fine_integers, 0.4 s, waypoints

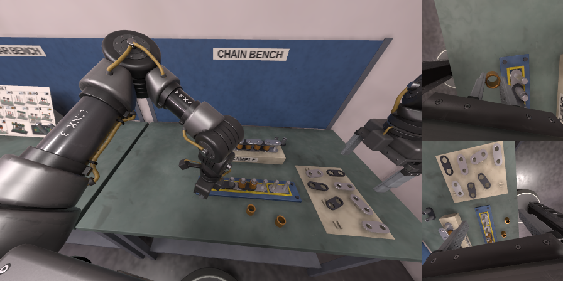R 448 -331 261, 0 0 -100, -98 -18 0, 110. L 387 96 89, 4 20 -98, 98 -22 -1, 29. Base. Camera 132 17 563, 74 15 -66, 20 -98 0
44767,-33133,26105,-24078,20144,11,11000,38683,9590,8895,-23424,-18740,-2369,2910,0,0,0

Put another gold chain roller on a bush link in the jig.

44792,-33150,26145,-24073,20146,5,11000,43960,6091,12533,-22676,-19537,-2298,0,-1,0,3
